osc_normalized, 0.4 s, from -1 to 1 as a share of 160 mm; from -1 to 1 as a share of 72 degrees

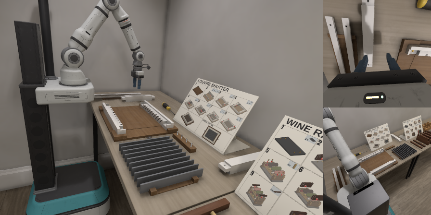R 488 53 123, 0 0 -100, 19 -98 0, 55. Base. Camera 45 -1272 445, 43 85 -32, 90 -42 9

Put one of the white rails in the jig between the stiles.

[0.171, 0.210, -0.187, 0.001, 0.001, -0.105, 0.00, 0.000, 0.000, 0.000]
